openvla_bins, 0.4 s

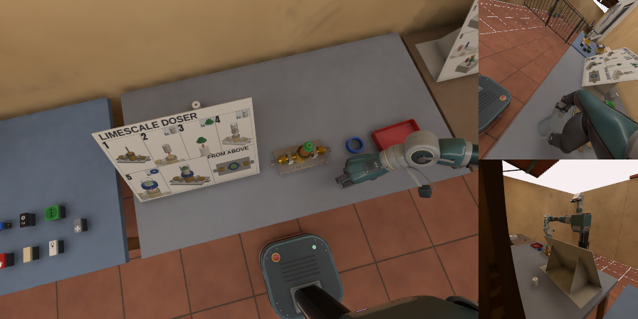R 355 66 774, 1 27 96, -97 24 -6, 34, tips 16 21 124, 24 69 126, 7 71 126, -10 43 56, -22 42 51. Base. Camera 832, -1 -27 -96

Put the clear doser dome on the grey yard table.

128 129 130 128 128 128 51 127 116 133 129 134 130 128 135 131 128 128 128 128 128 128 128 128 128
